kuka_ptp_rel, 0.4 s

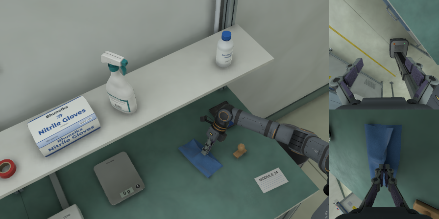R joints 14 41 67 68 -77 16, 524 -415 36, 28 41 -87, -49 -71 -50, 2. L joints 4 146 110 146 -78 11, 402 337 469, 0 0 -100, 0 -100 0, 106. Torso joints 830. Camera 420 350 1469, 20 -54 -82, -96 -27 -6

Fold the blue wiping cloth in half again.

R: PTP_REL {A1 -0.22, A2 0.22, A3 -0.20, A4 0.35, A5 0.17, A6 -0.34}
R: GRIP(0.0)
L: PTP_REL {A1 -0.02, A2 0.06, A3 0.00, A4 0.05, A5 0.03, A6 -0.01}
